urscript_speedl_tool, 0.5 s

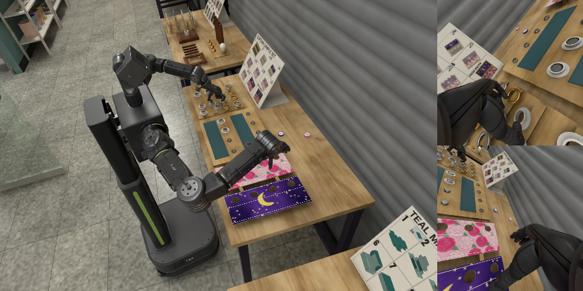R 114 867 784, 0 100 0, 52 0 85, 81, tips 13 -10 103, 18 89 104, 3 89 105, -11 90 102, -24 88 86. L -142 1018 1409, -6 100 -1, -100 -6 7, 31, tips 13 -9 93, 13 -69 92, 5 -37 63, -8 -34 55, -18 -33 50. Base. Camera 1065, -9 70 71, 99 13 0

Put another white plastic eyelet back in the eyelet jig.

speedl(in_tool([0.000, 0.000, 0.000, 0.00, 0.00, 0.00]), a=5) # right
rq_move(0) # right
set_thumb([0.000, 0.000, 0.000]) # right
set_index([0.000, 0.000, 0.000]) # right
set_middle([0.000, 0.000, 0.000]) # right
set_ring([0.000, 0.000, 0.000]) # right
set_little([0.000, 0.000, 0.000]) # right
speedl(in_tool([-0.012, -0.009, 0.020, -0.22, 0.03, -0.46]), a=5) # left
rq_move(173) # left
set_thumb([0.000, 0.001, -0.002]) # left
set_index([0.001, 0.009, -0.002]) # left
set_middle([0.002, 0.000, 0.000]) # left
set_ring([0.000, -0.002, 0.000]) # left
set_little([0.000, 0.003, 0.000]) # left
set_base([0.000, 0.000, 0.000])
